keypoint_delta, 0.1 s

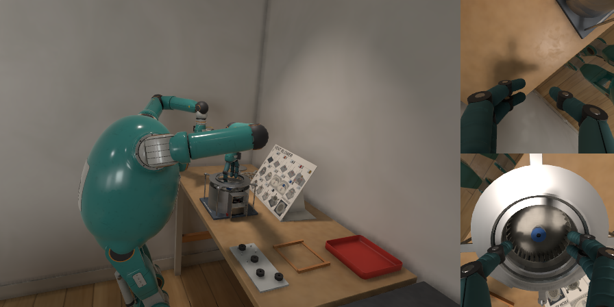R 33 459 1284, 0 100 2, 39 -2 92, 81, tips 0 -46 146, 12 52 147, -12 52 147. L -141 397 1526, -1 100 0, -39 0 -92, 35, tips 0 27 146, 12 -25 146, -12 -25 147. Base. Camera 615, 2 25 97, 100 -8 0

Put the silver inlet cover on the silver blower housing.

R500510500483502459517500541t500456488i500535489m500532491 L500500500498500496502500504t500500500i500500500m500500501
